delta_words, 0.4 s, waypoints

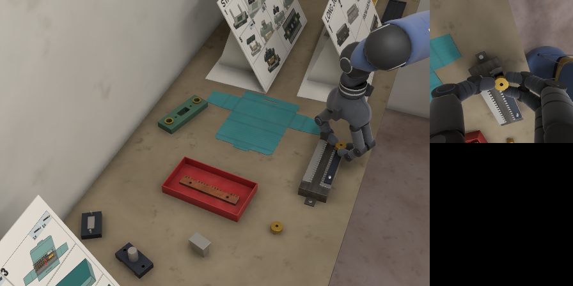R 296 942 958, 0 100 0, 65 0 -76, 15, tips 0 -22 158, 15 16 160, -15 15 160. Base. Camera 987, -1 69 72, 100 1 0

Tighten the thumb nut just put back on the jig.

R right 1 cw 37 close 15t500510495i500491496m500492496 B500500500
